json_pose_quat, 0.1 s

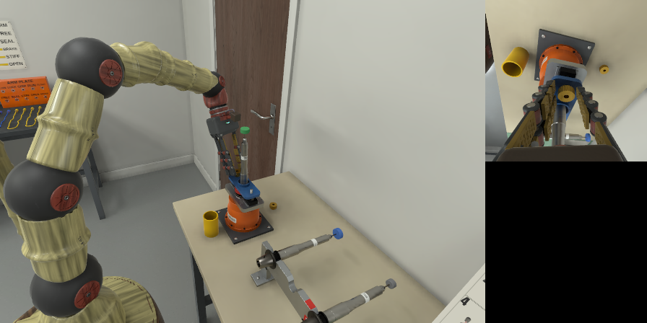R 547 174 1013, 7 -40 -91, 99 17 0, 33. Camera 130 -501 1506, 47 72 -51, 84 -54 2
{"arm": {"position": [0.547, 0.174, 1.013], "rotation": [0.159, 0.629, 0.749, -0.137], "gripper": 0.033}}

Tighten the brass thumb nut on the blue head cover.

{"arm": {"position": [0.544, 0.172, 1.013], "rotation": [0.184, 0.458, 0.864, -0.096]}}
